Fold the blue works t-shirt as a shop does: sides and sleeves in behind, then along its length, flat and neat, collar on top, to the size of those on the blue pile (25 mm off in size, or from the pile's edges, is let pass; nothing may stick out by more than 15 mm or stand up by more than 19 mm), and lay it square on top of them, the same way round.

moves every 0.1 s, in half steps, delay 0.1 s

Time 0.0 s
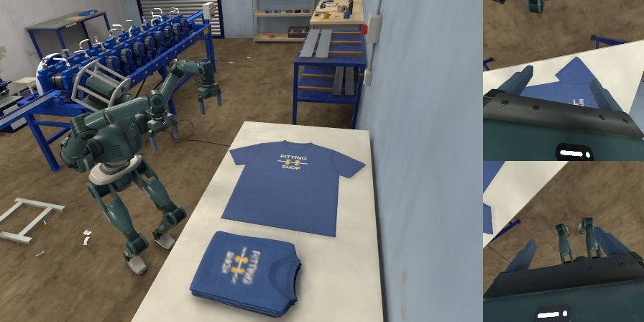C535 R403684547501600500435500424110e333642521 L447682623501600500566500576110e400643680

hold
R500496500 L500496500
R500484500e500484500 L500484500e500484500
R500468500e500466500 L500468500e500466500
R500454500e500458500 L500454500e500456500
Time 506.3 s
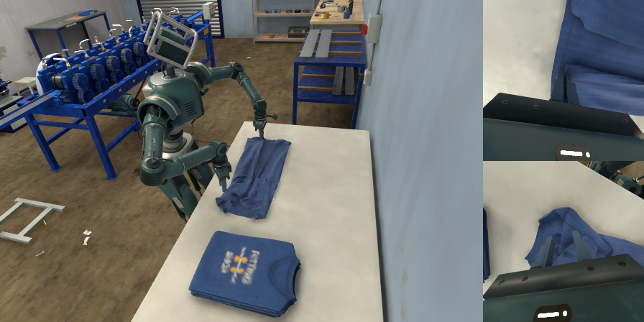C535 R462731521500600500470500595035e408665471 L513750655500600499472499404003e479664715

R499504491500534500500
R497506492500534500500
R498504494500534500500
R499504496499532498500
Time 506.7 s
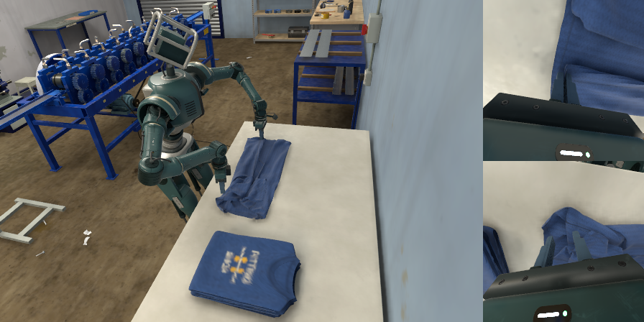C535 R462732520500600500496500600035e406664471 L513750655500600499472499404003e479664715

R498506497499530498500
R499506498500528500500
R501504497500526500500
R501504497500522500500
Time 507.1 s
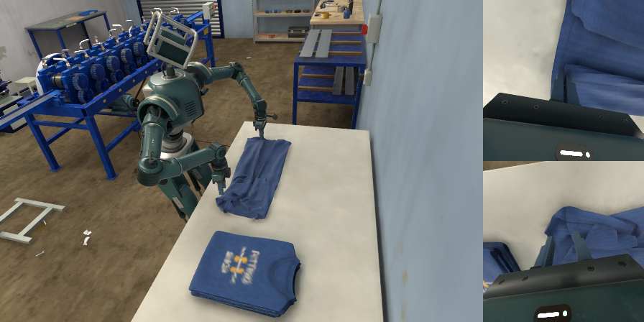C535 R462733519500600500519500598035e405664471 L513750655500600499472499404003e479664715

R499502498500514500500
hold
hold
R504510509
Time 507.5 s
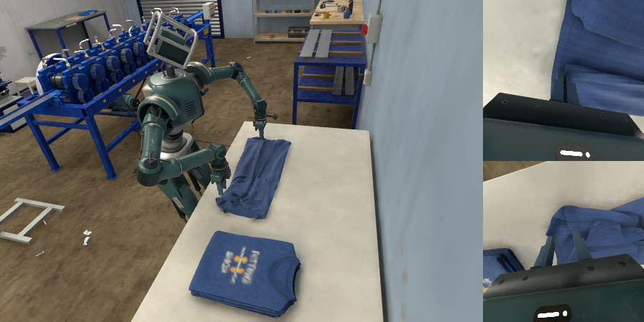C535 R462734519500600500527500596035e405665471 L513750655500600499472499404003e479664715

R507520517
R510528522
R510532522
R507538517
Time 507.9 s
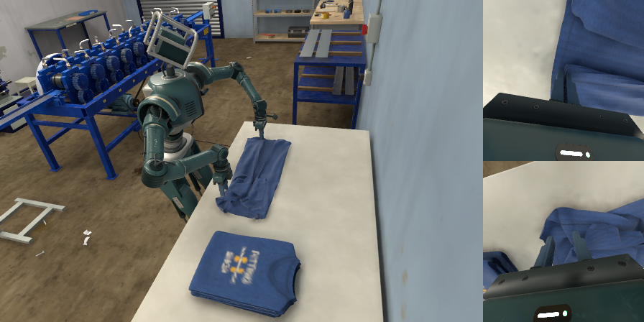C535 R464738522500600500527500596035e409668472 L513750655500600499472499404003e479664715

R503540512
R502540506
R501540502
R501536502e508508504
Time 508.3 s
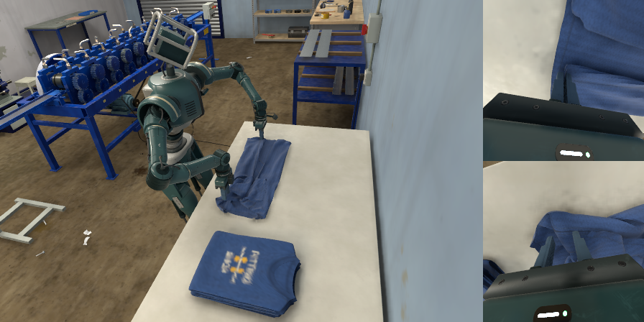C535 R464747525500600500527500596035e412672474 L513750655500600499472499404003e479664715

R500528500
R502514499
hold
hold
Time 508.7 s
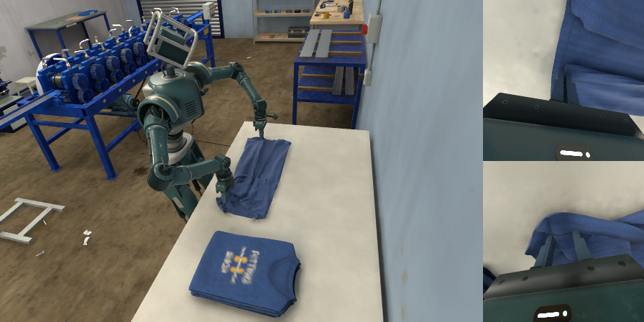C535 R464752525500600500527500596035e413674475 L513750655500600499472499404003e479664715

R500500500
hold
R500502500500500500495
R499502498
R499504496500500500490
R498502494
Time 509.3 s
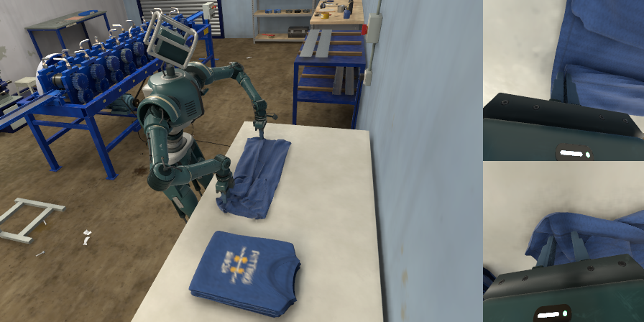C535 R464752524500600500527500596026e413674475 L513750655500600499472499404003e479664715

R498500494500500500490
R498500494500500500490
R499500496500500500495
R499500496
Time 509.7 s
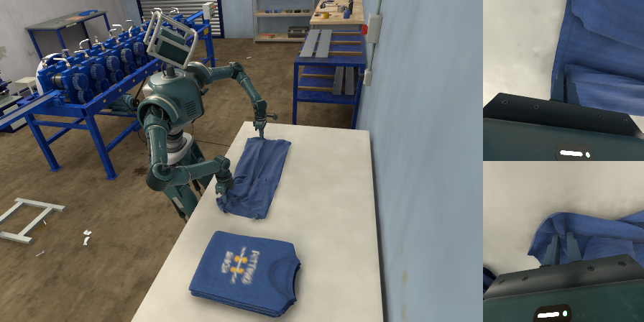C535 R464753523500600500527500596013e412673474 L513750655500600499472499404003e479664715

R499500496500500500496
R498500494
R498500494500500500495
R497500495
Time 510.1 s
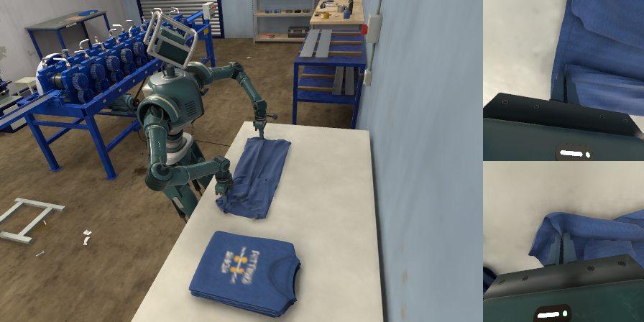C535 R464753522500600500527500596003e411673474 L513750655500600499472499404003e479664715

R498500497
R501500497
hold
hold
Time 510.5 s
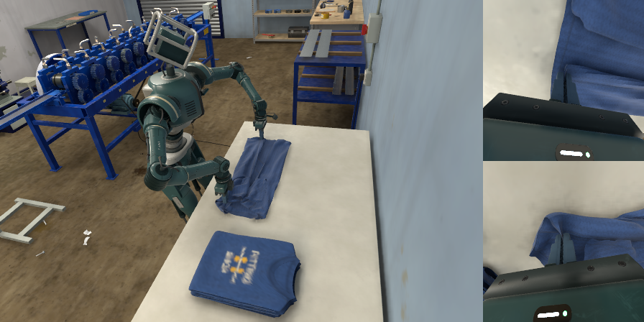C535 R463753521500600500527500596002e410673474 L513750655500600499472499404003e479664715

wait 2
R499494498 L498496501
R497486495 L494492502
R495480493 L491488501
R495480493 L489486502
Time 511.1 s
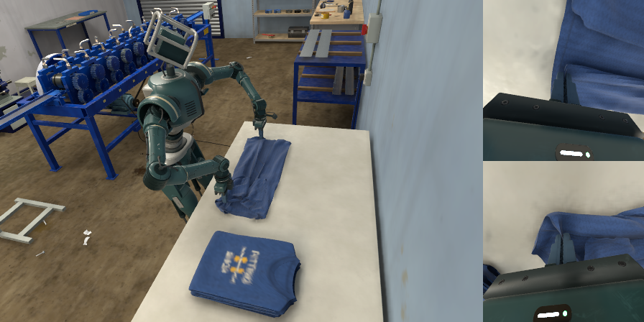C535 R463751521500600500527500596002e410672473 L512749656500600499472499404003e479664716

R495478493 L488484503
R494478495 L486484505
R494478495 L485486506
R491478494498500501500 L483486504
